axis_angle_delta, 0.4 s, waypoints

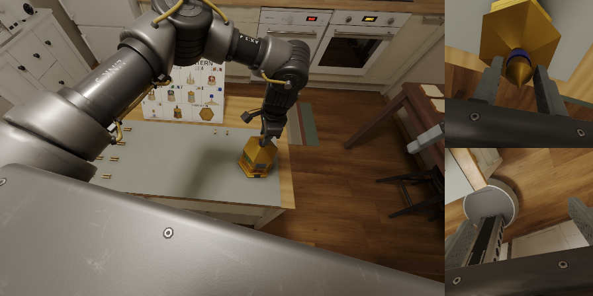R 404 -378 433, 0 0 -100, 0 -100 0, 110. L 501 -35 223, 0 0 -100, 96 27 0, 37. Base. Head 15 59. Camera 116 17 752, 49 13 -86, 26 -97 0

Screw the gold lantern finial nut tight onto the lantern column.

right position: 0.0 0.0 -0.1
left position: 0.1 -0.1 -0.1; rotation: 0.00 0.00 1.00 27.6; gripper: 0.0
base: 0.0 0.0 0.0
head: -0.1 0.0
